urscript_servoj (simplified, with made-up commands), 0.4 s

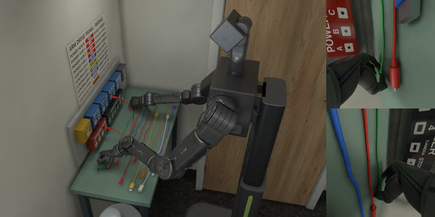R joints 27 17 -20 56 -24 -37 1, 642 -360 853, 22 -70 -68, 95 30 0, 6, tips 14 25 90, 15 51 91, 5 37 59, -8 33 53, -17 33 48. L joints 28 11 -45 66 -29 -57 19, 612 180 854, 26 68 -69, -93 36 -1, 5, tips 14 -26 90, 17 -51 91, 5 -37 59, -8 -34 53, -18 -33 48. Torso joints 855. Base. Camera 19 1047 1975, 24 -76 -60, -95 -30 0
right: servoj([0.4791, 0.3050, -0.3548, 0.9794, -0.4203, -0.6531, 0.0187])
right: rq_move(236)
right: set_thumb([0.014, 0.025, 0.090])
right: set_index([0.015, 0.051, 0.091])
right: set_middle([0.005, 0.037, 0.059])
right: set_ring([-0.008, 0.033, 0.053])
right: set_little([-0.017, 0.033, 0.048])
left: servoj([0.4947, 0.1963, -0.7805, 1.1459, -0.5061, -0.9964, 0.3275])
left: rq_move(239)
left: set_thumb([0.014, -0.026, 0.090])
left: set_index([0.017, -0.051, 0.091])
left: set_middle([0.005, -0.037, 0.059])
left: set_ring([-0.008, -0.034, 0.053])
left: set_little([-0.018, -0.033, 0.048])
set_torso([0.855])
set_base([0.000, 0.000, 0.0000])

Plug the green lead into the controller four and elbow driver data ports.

right: servoj([0.4527, 0.3361, -0.3535, 1.1446, -0.3399, -0.7728, -0.0602])
right: rq_move(255)
right: set_thumb([0.016, 0.033, 0.087])
right: set_index([0.016, 0.045, 0.089])
right: set_middle([0.005, 0.037, 0.055])
right: set_ring([-0.008, 0.033, 0.050])
right: set_little([-0.017, 0.033, 0.045])
left: servoj([0.4915, 0.2182, -0.7659, 1.2994, -0.4605, -1.1097, 0.2341])
left: rq_move(255)
left: set_thumb([0.016, -0.033, 0.086])
left: set_index([0.017, -0.045, 0.088])
left: set_middle([0.005, -0.037, 0.054])
left: set_ring([-0.008, -0.034, 0.050])
left: set_little([-0.018, -0.033, 0.045])
set_base([0.000, 0.000, -0.0001])
